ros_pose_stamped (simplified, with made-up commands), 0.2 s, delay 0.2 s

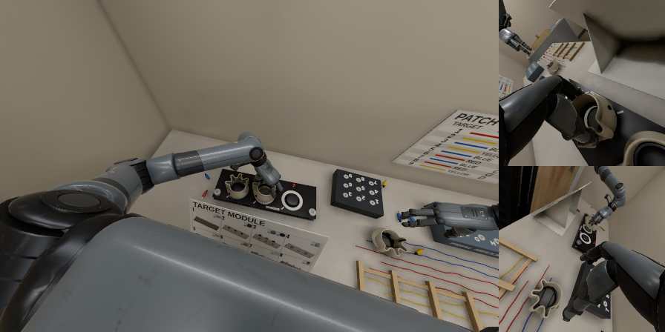R 393 -470 218, 0 0 -100, 8 100 0, 96, tips 17 -13 122, 29 102 125, 6 107 125, -13 40 67. L 428 44 119, 2 2 -100, 35 94 2, 79, tips 17 1 124, 28 -97 126, 6 -92 125, -14 -43 56. Base. Head 17 57. Camera 117 20 756, 52 16 -84, 29 -96 0
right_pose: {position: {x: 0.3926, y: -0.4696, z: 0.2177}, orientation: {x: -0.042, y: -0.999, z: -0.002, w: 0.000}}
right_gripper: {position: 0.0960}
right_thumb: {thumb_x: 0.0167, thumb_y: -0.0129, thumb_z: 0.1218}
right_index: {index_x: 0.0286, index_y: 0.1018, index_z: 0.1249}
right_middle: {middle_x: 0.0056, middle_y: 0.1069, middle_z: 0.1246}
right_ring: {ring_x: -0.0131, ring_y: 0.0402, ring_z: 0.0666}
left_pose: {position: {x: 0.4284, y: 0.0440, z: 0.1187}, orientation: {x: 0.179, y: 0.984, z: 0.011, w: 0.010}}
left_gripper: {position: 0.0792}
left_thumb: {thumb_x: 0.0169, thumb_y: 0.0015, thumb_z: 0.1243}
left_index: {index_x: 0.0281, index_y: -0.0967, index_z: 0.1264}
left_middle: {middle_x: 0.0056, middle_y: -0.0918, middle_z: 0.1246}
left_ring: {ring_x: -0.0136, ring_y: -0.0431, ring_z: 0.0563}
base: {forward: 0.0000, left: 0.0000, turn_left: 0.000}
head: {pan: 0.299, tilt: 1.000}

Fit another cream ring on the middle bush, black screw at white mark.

right_pose: {position: {x: 0.3925, y: -0.4691, z: 0.2178}, orientation: {x: -0.042, y: -0.999, z: -0.002, w: 0.000}}
right_thumb: {thumb_x: 0.0166, thumb_y: -0.0127, thumb_z: 0.1220}
right_index: {index_x: 0.0295, index_y: 0.1058, index_z: 0.1230}
right_middle: {middle_x: 0.0056, middle_y: 0.1070, middle_z: 0.1246}
right_ring: {ring_x: -0.0132, ring_y: 0.0402, ring_z: 0.0662}
left_pose: {position: {x: 0.4292, y: 0.0437, z: 0.1035}, orientation: {x: 0.180, y: 0.983, z: 0.011, w: 0.010}}
left_gripper: {position: 0.0641}
left_thumb: {thumb_x: 0.0176, thumb_y: -0.0132, thumb_z: 0.1256}
left_index: {index_x: 0.0280, index_y: -0.0922, index_z: 0.1274}
left_middle: {middle_x: 0.0056, middle_y: -0.0808, middle_z: 0.1235}
left_ring: {ring_x: -0.0135, ring_y: -0.0432, ring_z: 0.0562}
base: {forward: 0.0000, left: 0.0000, turn_left: 0.001}
